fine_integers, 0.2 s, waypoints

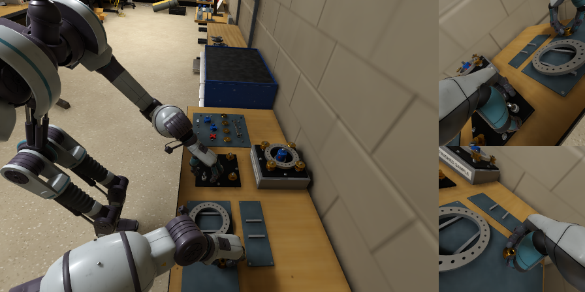R 632 -443 836, 0 0 -100, 99 13 0, 19, tips 21 37 153, 34 75 155, 9 77 154. L 574 -98 838, 1 2 -100, -95 30 -1, 56, tips 22 -20 153, 34 -96 154, 9 -97 154. Base. Camera 548 -707 1554, 9 74 -66, 100 -5 8
63158,-44300,83599,-20713,-23546,12,1868,2067,3735,15329,3370,7542,15466,907,7743,15378,57384,-9786,83800,-18505,25122,64,5622,2151,-1959,15297,3365,-9591,15423,949,-9652,15401,0,0,0

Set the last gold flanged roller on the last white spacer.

62836,-42103,86099,-20711,-23539,22,357,2267,4235,15229,3270,6942,15366,907,7543,15378,57478,-9285,87400,-18499,25129,67,5625,2146,-1974,15299,3364,-9579,15397,944,-9660,15396,0,4,-2
